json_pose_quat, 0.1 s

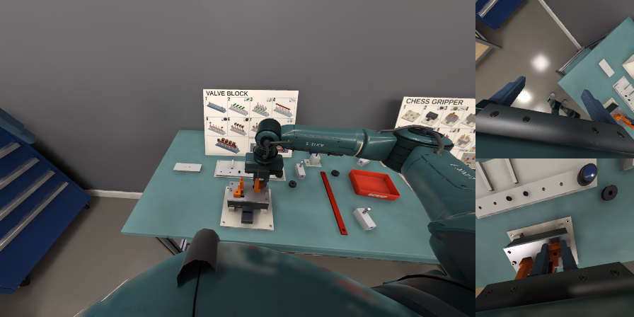R 422 -149 945, 0 0 -100, -26 -97 0, 22. L 403 401 1209, 24 8 -97, 34 -94 0, 110. Base. Head -10 45. Camera 110 -14 1396, 70 -12 -71, -17 -98 0
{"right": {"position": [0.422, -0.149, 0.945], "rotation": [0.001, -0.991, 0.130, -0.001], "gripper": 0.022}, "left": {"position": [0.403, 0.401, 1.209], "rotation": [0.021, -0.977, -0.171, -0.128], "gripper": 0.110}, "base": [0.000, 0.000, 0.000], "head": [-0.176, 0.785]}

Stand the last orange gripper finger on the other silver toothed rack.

{"right": {"position": [0.422, -0.149, 0.939], "rotation": [-0.001, -0.992, 0.130, 0.002], "gripper": 0.000}, "left": {"position": [0.403, 0.400, 1.210]}}
